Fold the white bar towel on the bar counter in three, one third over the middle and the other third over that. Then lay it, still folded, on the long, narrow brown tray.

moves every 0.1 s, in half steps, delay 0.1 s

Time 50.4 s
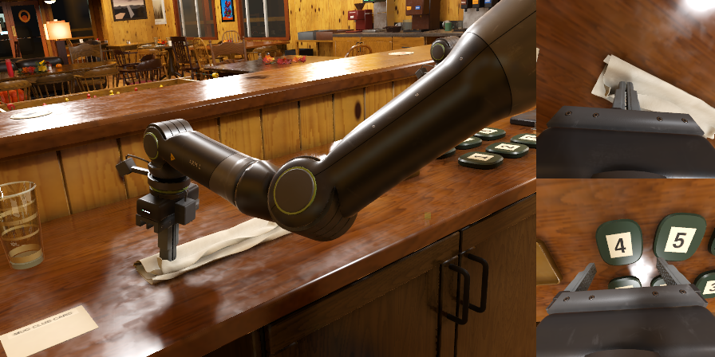C518 R614591591500600500581500559110e651546528 L448603450482598510548500588002e510560392

L529502483510500516500
L531502491510500516500
L528500498507500515500
L523500501507500513500
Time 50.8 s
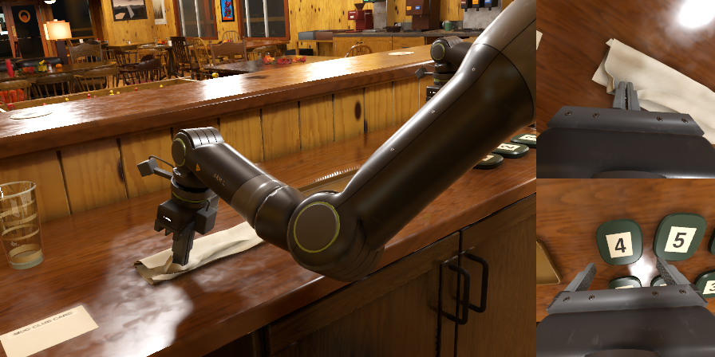C518 R614591591500600500581500559110e651546528 L454604447470594516548500588002e516567382

hold
L504500501
hold
hold
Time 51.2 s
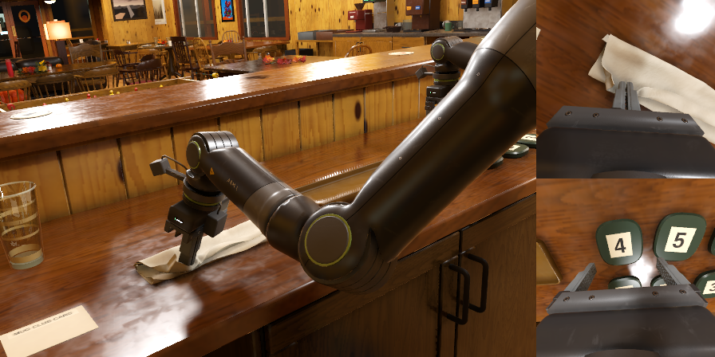C518 R614591592500600500581500559110e651546528 L456604448467593518548500588002e517568381

hold
L505496493503506503540
L505496487506512509540
L506496480506516511540
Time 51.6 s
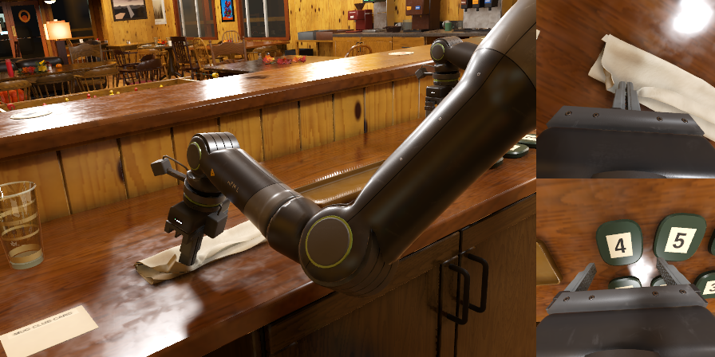C518 R614591592500600500581500559110e651546528 L456604447465591521552500586002e518569377

L507496478509520512540
L510496479509520512540
L512498479508520510540
L512496479508520508540
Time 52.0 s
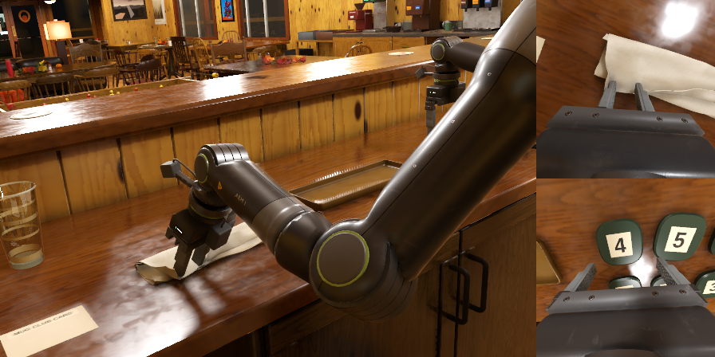C518 R614591591500600500581500559110e651546528 L458603442462587532564500577048e520568365

L514492479506518507540
L514476487500514500540
L516458499492510493534
L520452526487510488500
